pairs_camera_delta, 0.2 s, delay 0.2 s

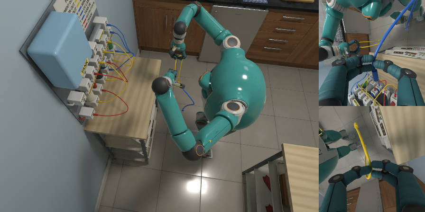R 112 -307 1290, 0 48 88, -86 -44 24, 0, tips 0 -10 130, 12 6 132, -12 5 131. L 64 -135 1024, 25 -23 94, -25 92 29, 0, tips 0 11 130, 12 -4 131, -12 -5 131. Base. Camera 2109, 0 -48 -88

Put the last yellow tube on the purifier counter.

R: position x=+1 y=+0 z=+0 thumb thumb_x=+0 thumb_y=+8 thumb_z=-5 index index_x=+0 index_y=-7 index_z=-4 middle middle_x=+0 middle_y=-5 middle_z=-3 | L: position x=+0 y=+0 z=-1 thumb thumb_x=+0 thumb_y=-7 thumb_z=-5 index index_x=+0 index_y=+5 index_z=-3 middle middle_x=+0 middle_y=+6 middle_z=-3 | base forward=+12 left=+1 turn_left=+0.0
